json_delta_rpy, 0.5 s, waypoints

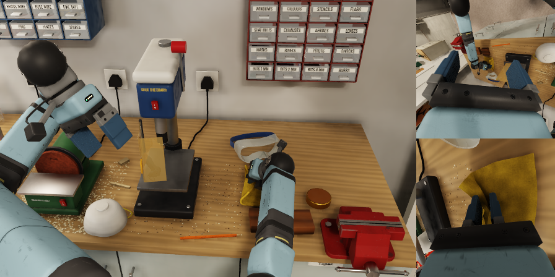R 798 181 30, 18 64 -75, 63 -66 -41, 18. L 327 133 406, 29 -45 -85, -24 82 -52, 94. Camera 89 -453 818, 53 64 -56, 76 -65 -2

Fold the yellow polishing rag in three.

{"right": {"position": {"x": 9.4, "y": -10.0, "z": 11.2}, "rotation": {"roll": -1.6, "pitch": -1.3, "yaw": 0.0}}}
